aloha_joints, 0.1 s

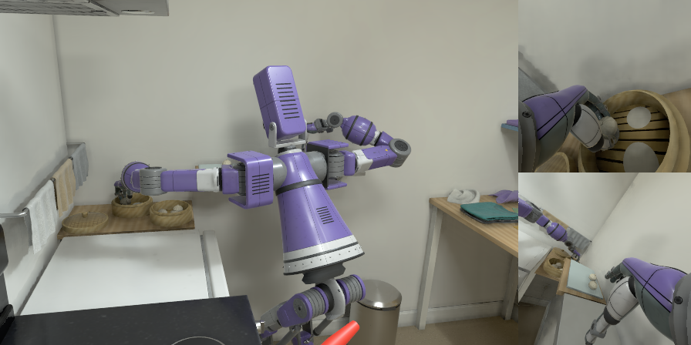R joints -63 76 128 140 126 -47 -8, 353 -198 294, 31 35 -88, 59 66 47, 96, tips 15 -12 123, 21 106 124, 4 106 125, -13 107 122. L joints 117 64 -98 72 -112 31 -149, 674 456 45, 24 4 -97, -96 -13 -24, 34, tips 15 -21 124, 24 -69 125, 7 -71 125, -10 -41 60. Torso joints 367. Base. Camera -1124 892 724, 81 -51 -29, -53 -85 2
[2.043, 1.112, -1.707, 1.250, -1.961, 0.544, -2.598, 0.35, 0.015, -0.021, 0.124, 0.024, -0.069, 0.125, 0.007, -0.071, 0.125, -0.010, -0.041, 0.060, -1.094, 1.334, 2.243, 2.437, 2.202, -0.813, -0.135, 1.00, 0.015, -0.012, 0.123, 0.021, 0.106, 0.124, 0.004, 0.106, 0.125, -0.013, 0.107, 0.122, 0.367, 0.000, 0.000, 0.000]

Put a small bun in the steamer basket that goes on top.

[2.028, 1.108, -1.708, 1.245, -1.974, 0.529, -2.585, 0.20, 0.015, -0.026, 0.124, 0.024, -0.067, 0.125, 0.007, -0.069, 0.125, -0.010, -0.041, 0.060, -1.094, 1.334, 2.242, 2.437, 2.202, -0.813, -0.135, 1.00, 0.015, -0.012, 0.123, 0.021, 0.106, 0.124, 0.004, 0.106, 0.125, -0.013, 0.107, 0.122, 0.367, 0.000, 0.000, 0.000]
